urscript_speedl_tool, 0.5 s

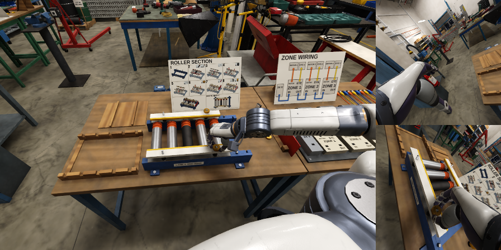R 115 528 382, 0 100 0, -75 0 66, 23, tips 14 28 124, 24 65 125, 6 66 125, -10 43 56, -22 42 51. L -530 178 88, -19 91 38, 41 42 -81, 96, tips 15 12 123, 21 -106 124, 4 -106 125, -13 -107 122, -28 -104 102. Base. Camera 663, 0 72 69, 100 0 0

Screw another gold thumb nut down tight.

speedl(in_tool([0.001, 0.002, 0.001, -0.02, 0.00, 1.65]), a=5) # right
rq_move(234) # right
set_thumb([0.000, 0.000, 0.000]) # right
set_index([0.000, 0.000, 0.000]) # right
set_middle([0.000, 0.000, 0.000]) # right
set_ring([0.000, 0.000, 0.000]) # right
set_little([0.000, 0.000, 0.000]) # right
speedl(in_tool([0.000, 0.000, 0.000, 0.00, 0.00, 0.00]), a=5) # left
rq_move(0) # left
set_thumb([0.000, 0.000, 0.000]) # left
set_index([0.000, 0.000, 0.000]) # left
set_middle([0.000, 0.000, 0.000]) # left
set_ring([0.000, 0.000, 0.000]) # left
set_little([0.000, 0.000, 0.000]) # left
set_base([0.000, 0.000, 0.000])
